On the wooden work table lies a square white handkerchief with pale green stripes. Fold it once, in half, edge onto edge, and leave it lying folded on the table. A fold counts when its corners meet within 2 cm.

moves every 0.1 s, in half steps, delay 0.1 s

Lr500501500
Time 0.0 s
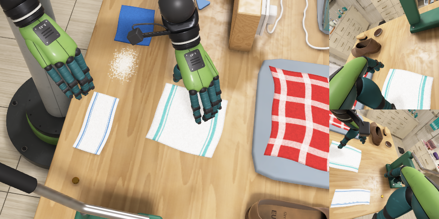C560 R457691379500600500574500432096t515488623i521606624m504606625r487607622l472604602e362678380 L519718379500600501456499590096t515512623i521394624m504394625r487393622l472396602e512709477

L503500503500494500500t500496501i500505501m500505500r500505500l500503502
L505500506500486500500r500505500
L505506509500478500500t500496501i500505501m500505500r500505500l500503502
L505516509500470500500t500495501m500501500r500503500l500503502
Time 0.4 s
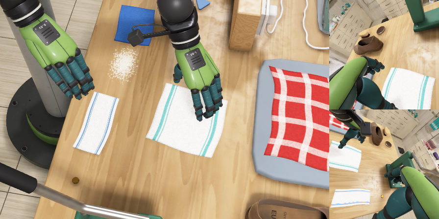C560 R457691379500600500574500432096t515488623i521606624m504606625r487607622l472604602e362678380 L520718380500600501449500586095t515508624i521399625m504398625r487398622l472398604e512709477

L505524506500466500500t500487502i500506501m500502500
L504528504500466500500t500497501i500501500m500501500r500501500
L503528503500466500500t500492501i500504500m500504500
L503528503500466500500t500505498i500498499m500501500
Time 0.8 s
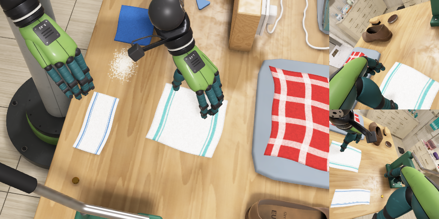C560 R457691379500600500574500432096t515488623i521606624m504606625r487607622l472604602e362678380 L521724382500600500429500571084t515501626i521403626m504400625r488400622l472402606e509712476

L503528503500466500500
L501528501500466500500t500506499
L501528501500466500500
L501528501500466500500
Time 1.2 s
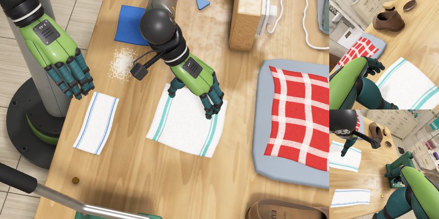C560 R457691379500600500574500432096t515488623i521606624m504606625r487607622l472604602e362678380 L521730382500600500413500550088t515505624i521402625m504401625r488401622l472402606e505715474

L501528501501470501500
L501528501500480500500
L501526501500490500500
L500526500
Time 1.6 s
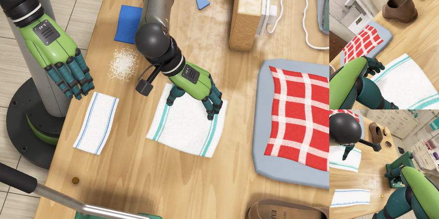C560 R457691379500600500574500432096t515488623i521606624m504606625r487607622l472604602e362678380 L521736383499600500405499532088t515505625i521402625m504401625r488401622l472402606e500717471

L500522500
L500516500
L500510500
L500504500
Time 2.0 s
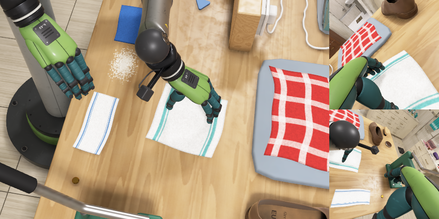C560 R457691379500600500574500432096t515488623i521606624m504606625r487607622l472604602e362678380 L521740383499600500405499532088t515505625i521402625m504401625r488401622l472402606e499719472

hold
hold
L500504500
L497516500
L494526500
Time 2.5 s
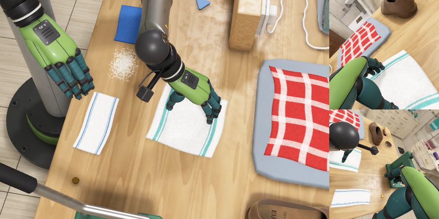C560 R457691379500600500574500432096t515488623i521606624m504606625r487607622l472604602e362678380 L521741383499600500405499532088t515505625i521402625m504401625r488401622l472402606e499719472

L494522500
L497512500
L500506500
L500506500
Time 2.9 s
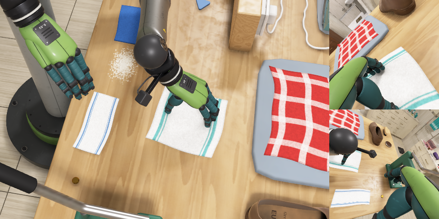C560 R457691379500600500574500432096t515488623i521606624m504606625r487607622l472604602e362678380 L521745382499600500405499532088t515505625i521402625m504401625r488401622l472402606e498720473

hold
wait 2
L496506501501502501500
L484506506501510501500
L471506510501518501500
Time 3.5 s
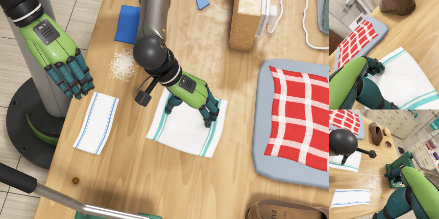C560 R457691379500600500574500432096t515488623i521606624m504606625r487607622l472604602e362678380 L521745382500600500405500532088t515505625i521402625m504401625r488401622l472402606e498720474

L460506515501526501500
L455506517501530501500t500501499m500502501
L461506514501524501500
L473506512501518501500t499502499
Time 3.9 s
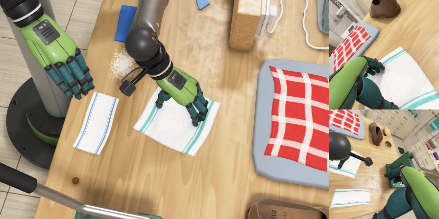C560 R457691379500600500574500432096t515488623i521606624m504606625r487607622l472604602e362678380 L513745385500600500412500548088t515504625i521402625m504400625r488401622l472402606e498723479

L484506506501510504500m501504501
hold
Lt500500501m501505501
hold
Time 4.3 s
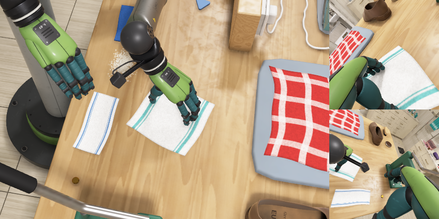C560 R457691379500600500574500432096t515488623i521606624m504606625r487607622l472604602e362678380 L510745387500600500417500555090t515505624i521402625m504399625r488401622l472402606e499724481

Rt500503501i500497501m500497500r500497500l500498501 L497504500t501494500i500504500m500505500r500504500l500503501
Rt500508501i500492501m500491500r500491500l500494503 L497492500t500489500i500510500m500509500r500509500l500508503
R506500497t500512501i500489501m500488500r500488500l500492504 L500480503t500490499i500513500m500512500r500512500l500511503
R524502494501496499500t500512500i500488500m500488500r500488500 L503478506499502501500t500490500i500506500m500512500r500511500l500506501
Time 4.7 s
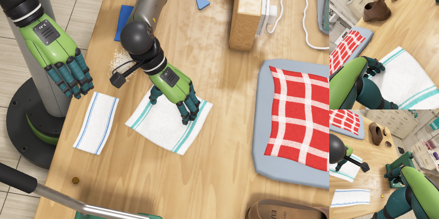C560 R457691379500600500574500432095t515492624i521601625m504602625r488602622l472601604e362678380 L509744387499600501417499555079t515499625i521407625m504404625r488405622l473409608e499724481

R549508488503492497500t500511500i500489500m500488500r500488500l501495502 L507488510496502501500t500496500i500505500m500505500r500505500l500501499
R569518480504488496500i500494500m500493500r500494500l501494503 L511496515494502503500t500496500i500503500m500504500r500503500l499497498
R580528475506486495500t500512500i500495500r500494500l500491503 L513500518494502505500t500492500i500506500m500501500l499497498
R580540475506486495500t500503500i500499500m500498500r500498500l500492502 L513498520493502504500t500499500i500501500m500502500l499494498
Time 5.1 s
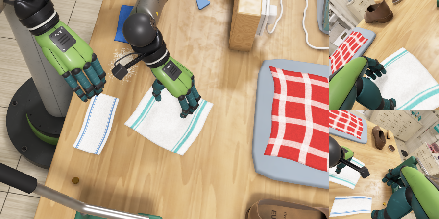C560 R467693377502600503578500437066t515506624i521587626m504587625r488588622l473593607e368678381 L510741389498600498417499556061t515491624i521416625m504415625r488415622l474418611e500724483

R577550475505486493500t500504500i500498500m500498500r500497500 L515498522493502504500t500494500i500504500m500503500r500501500l499497498
R570560476505484493500t501517498i500490499m500493499r500498500 L515494522493504504500t500503500i500499500m500501500
R563566477505484493500t500499500i500498500m500497500 L515490522494504503500t500502500l499497499
R557574480505486493500t500495500 L516488523494502503500
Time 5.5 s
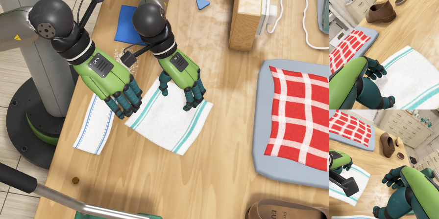C560 R484703372505600508584500446053t515516624i521582625m504584625r488584622l473585609e379682385 L513741393494600493419500558053t515486625i521420625m504417625r488416622l473418611e502725490

R553580484505486493500i500503500 L516490523493502504500i500499500
R546584488503488494500 L516494523494502503500t500501500
R537588493504490496500e530524524 L513498523494502503500
R530588497 L515504522
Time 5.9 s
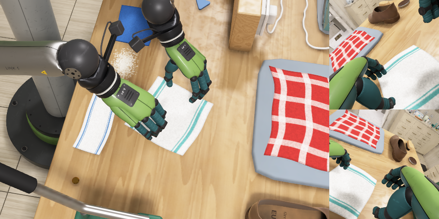C560 R495720368507599512589499455057t515511624i521583625m504583625r488584622l473585609e388688391 L517738398492599488420501560057t515489625i521418625m504417625r488416622l473418611e505726497

R523582501 L512508519
R514568503 L508510512
R507546505e504512507 L503510506
R503522503e497502500 L501506501
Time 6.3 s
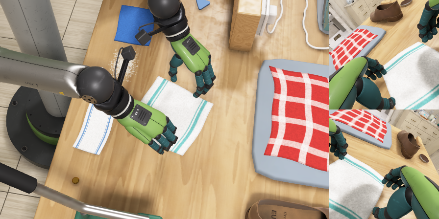C560 R501738369508599514591499458057t515511624i521583625m504583625r488584622l473585609e393693396 L519740402491599487420501560057t515489625i521418625m504417625r488416622l473418611e506726502

R501506501
L500500500
hold
R499504501 L497504500
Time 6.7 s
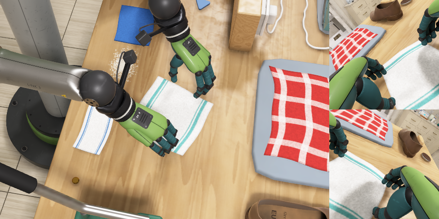C560 R501741369508599514591498457057t515511624i521583625m504583625r488584622l473585609e393693396 L519741402491599487420501560057t515489625i521418625m504417625r488416622l473418611e506726503

R494516505 L493514498
R491526508500498500500 L487522498500498500500
R494522505 L490520498
R499512501 L497514500
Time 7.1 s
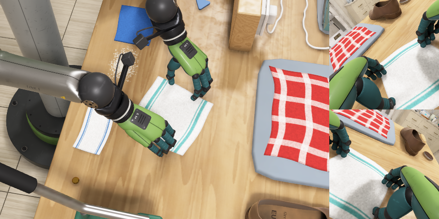C560 R500744370508599514591499458057t515511624i521583625m504583625r488584622l473585609e392695396 L517744402492599487419501559057t515489625i521418625m504417625r488416622l473418611e504727503

R501510501 L501512499
R501512501 L500512500
L499514499
R499512501
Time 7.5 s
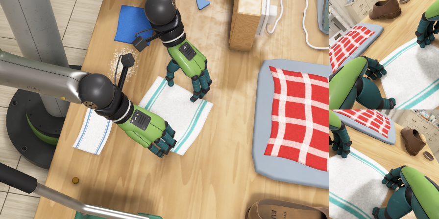C560 R500745370509599513591498458057t515510624i521583625m504582625r488584622l473585609e392696397 L518745401492599486419502559057t515490624i521418625m504418625r488416622l473418611e504728503

R499514501m500502501 L499512501
L499512501t501499500
Lt501499500
hold
Rm500503501 Lm499499501
hold
Rt500504500i500496500m500498501r500497500l500498500 Lt500496500i500504500m500502501r500503500l499495498
Rt500506500i500495500m500496501r500495500l500496500 Lt500494500i500505500m500504501r500505500l499497498
Ri500495500r500495500l500496500 Li500505500m500505500r500505500l499497498
Rt500505500i500495500m500495500r500495500l500496500 Lt500495500i500505500r500505500l499497498
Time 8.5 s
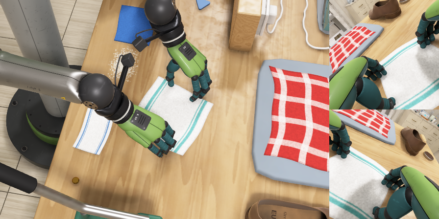C560 R500745370509599513591498458053t515512624i521579625m504581625r488581622l473583610e392696397 L518745401492599486419502559054t515488624i521421625m504418625r488419622l473417611e504728503

Rt500504500i500495500m500495500r500495500l500496500 L497514500t500495500i500505500m500505500r500505500l499497498
R499514501t500504500i500495500r500495500l500496500 Li500505500m500504500r500505500l499496498
Rt500504500i500495500m500496500r500495500l500496500 Li500505500m500504500r500505500l499492498
Rt500505500i500496500m500496501r500495500l500496500 Lt500495500i500505500m500504500r500505500
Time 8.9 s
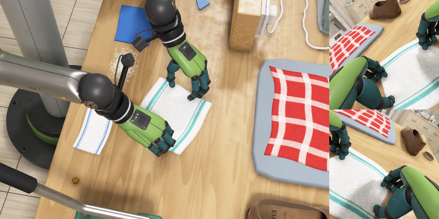C560 R500745370509599513591498458045t515515624i521573625m504577625r488574622l473578609e392696397 L518745401492599486419502559046t515485624i521427625m504421625r488426622l473418611e504728503

Ri500496500m500496501r500495500l500496500 Li500505500m500504501r500505500
Rt500505500i500496500m500496501r500495500l500496500 Lt500495500i500505500m500504501r500505500
Rt500505500i500496500m500496500r500495500l500496500 L499512501t500495500i500505500m500504500r500505500
Rt500505500i500496500m500496500r500495500l500496500 Lt500495500i500505500m500505500r500505500
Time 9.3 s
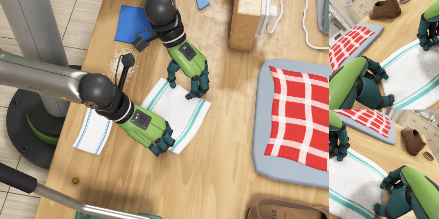C560 R500745370509599513591498458037t515519624i521568625m504573625r488568622l472573609e392696397 L518745401492599486419502559039t515482624i521433625m504423625r488432622l472410609e504728503

Rt499505500i500495500m500496501r500495500l500495500 L499514501t500495500i500505500r500505500
Rt499506500i500495500r500495500l500495500 Li500505500m500504500r500505500
Rt499506500i500495500m500496501r500495500l500494500 Lt500495500i500505500m500504501r500505500
Rt500506500i500495500m500496501r500495500l500494500 Lt499495500i500505500r500505500
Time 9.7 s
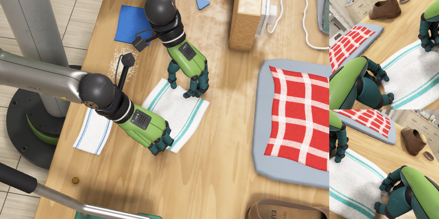C560 R500745371509599513591498458028t515522625i521562625m504568625r488562622l472567610e392696397 L518745401492599486419502559031t516479625i521440625m504427625r488438622l472410609e504728503

Rt500506500i500495500m500496501r500494500l500494500 Lt499494500i500505500m500504500r500505500
Rt500506500i500495500m500496501r500494500l500494500 Lt499494500i500505500m500505500r500505500
R497516500t500507500i500494500m500496501r500494500l500494500 Lt499494500i500506500r500505500
Rt500506499i500493499m500495500r500494500l500494500 Lt500494499i500506499m500505500r500505500
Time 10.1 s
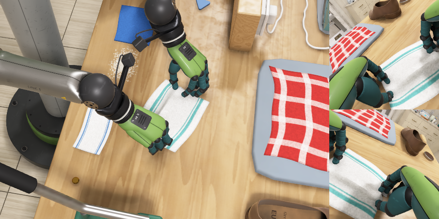C560 R500745371509599513591498458019t515527625i521558626m504563625r488555622l472559610e392696397 L518745401492599486419502559022t515475625i521446626m504429625r488445622l472410609e504728503

Rt500503499i500498499m500495500r500494500l500494500 Lt499493499i500506498m500505500r500505500
R497514500m499496500l501494500 L499512501t499498499r500505500
Rm499497501 L499512501m500505500
R497514500m500497501 L499514501
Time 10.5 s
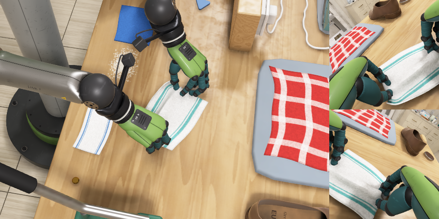C560 R500745371509599514591498458012t516529625i521555626m504556624r488547622l472551610e392696397 L518745401492599486419502559014t516471625i521450625m504433625r488451622l472410609e504728503

Rm500497501 Lt499500500m499505500
Rm500497501
Rt500511498i499495498m500501500r500503500l500502500 Lm500504500
R494516500t502525492i499487495m500497498r500502500 Li500498501m500504500
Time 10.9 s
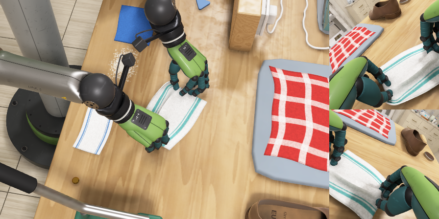C560 R501745371509599513591498458010t515529625i521556626m504551624r488547622l473549610e392696397 L518745401492599486419502559013t516472624i521452625m504436625r488453622l472410609e503728503

Rt504537484i499481492m500494497 Lm500504500
Rt504536482i499480491m500493497 Lm500504500
Rm501492497l500499500 L500516503m500504500
R497514497t504532483i502481491r500499500l500498500
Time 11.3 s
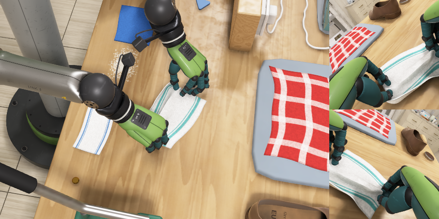C560 R500745371509599513591498459000t516538623i517553625m503550623r488548621l473551610e392696397 L518745401492599486419502559013t516472624i521450625m504439625r488453622l472410609e503728503

Ri501480491m501492497 Lm500504501
Rt503533483 L497514503m500504501
Ri497479490m500494497 Lm500504501
R497514500i497477490m500497499 Lm500505500
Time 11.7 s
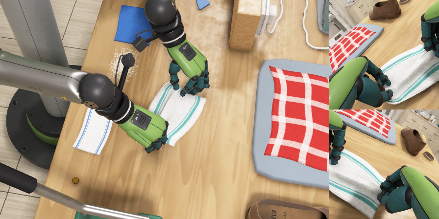C560 R500745371509599513591498458000t518541622i522554626m505544621r488547621l473549610e392696397 L518745401492599486419502559011t516472624i521450625m504442625r488453622l472410609e503728503

Lm500505500
Rt502531483i497476489 Lm500504500
Ri497475489m501498499 L499514501m500504501
Lm500504501
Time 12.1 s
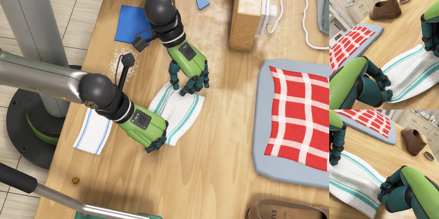C560 R500745371509599513591497458000t517542622i521554626m504542621r488546621l473549610e392696397 L518745401492599486419502559008t516472624i521450625m504447625r488453622l472410609e503728503

R497516500m500497499 Lm499504501
Rt503531483 Lt500497500i500501500m499499501
R497514500 Lt501482495i499509496m500501498
Rt503532483i496474488 Lt503469489i498516493m501505497l501501500
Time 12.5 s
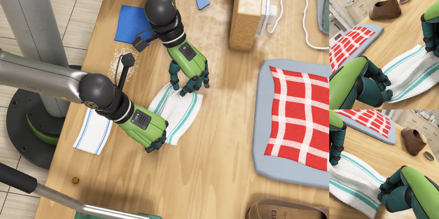C560 R500745371509599513591497458000t517542622i522554627m504541621r488546621l473549610e392696397 L518745401492599486419502559006t515472624i521450625m504452625r488453622l472410609e503728503

Rm501498499 Lt504463483i498520490m501508496
Rt503532483 L499514501l500502501
Rm500497499 Li497522489m500505498l500502501
Lt504469484
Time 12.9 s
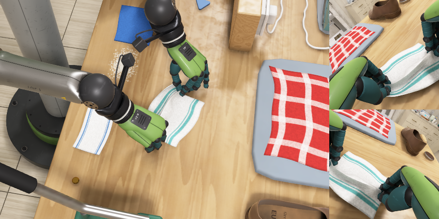C560 R500745371509599514591498458000t517542623i522555627m506541621r488546621l473549610e392696397 L518745401492599486419502559000t516462623i521450625m505457622r488453621l473411609e503728503

Rt503532482 Li497523488m500505498l501500500
Rm499498498 Lt504469484l500499500
Lt504469484
hold
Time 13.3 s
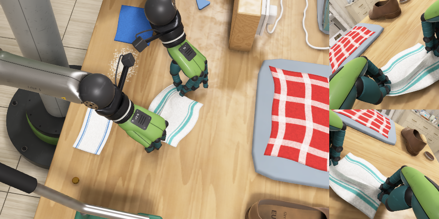C560 R500745371509599514591498458000t517542623i522555627m505540621r488546621l473549610e392696397 L518745401492599486419502559000t516461622i522450626m506460621r488454621l473412610e503728503

Ri496473487
R497504500 L499502501
R497490500500500503500 L500490503504500502500
R496472498499502501500i496472487 L501470501503502500500
